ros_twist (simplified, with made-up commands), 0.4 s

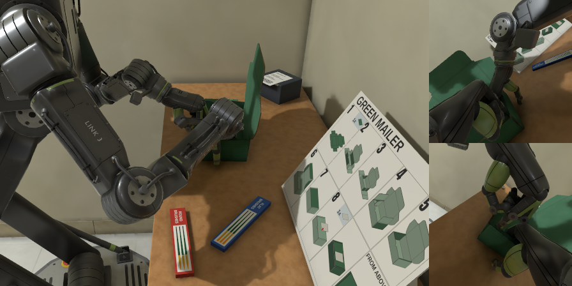R 419 -68 821, 2 7 -100, 21 98 7, 32, tips 15 25 124, 21 72 125, 4 72 125, -12 71 122, -27 73 110. L 378 -43 883, 31 -14 -94, -87 35 -34, 0, tips 21 -43 80, 17 -46 124, 6 -43 75, -10 -40 66, -23 -39 60. Base. Camera 188 -946 1422, 21 83 -52, 97 -24 2

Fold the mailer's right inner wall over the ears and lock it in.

right_twist: {linear: {x: 0.005, y: -0.001, z: -0.003}, angular: {x: 0.00, y: 0.00, z: 0.00}}
right_gripper: {position: 0.031}
right_thumb: {thumb_x: 0.000, thumb_y: 0.000, thumb_z: 0.000}
right_index: {index_x: 0.000, index_y: 0.000, index_z: 0.000}
right_middle: {middle_x: 0.000, middle_y: 0.000, middle_z: 0.000}
right_ring: {ring_x: 0.000, ring_y: 0.000, ring_z: 0.000}
right_little: {little_x: 0.000, little_y: 0.000, little_z: 0.000}
left_twist: {linear: {x: 0.000, y: 0.000, z: 0.000}, angular: {x: 0.00, y: 0.00, z: 0.00}}
left_gripper: {position: 0.000}
left_thumb: {thumb_x: 0.000, thumb_y: 0.000, thumb_z: 0.000}
left_index: {index_x: 0.000, index_y: 0.000, index_z: 0.000}
left_middle: {middle_x: 0.000, middle_y: 0.000, middle_z: 0.000}
left_ring: {ring_x: 0.000, ring_y: 0.000, ring_z: 0.000}
left_little: {little_x: 0.000, little_y: 0.000, little_z: 0.000}
cmd_vel: {linear: {x: 0.000, y: 0.000}, angular: {z: 0.000}}
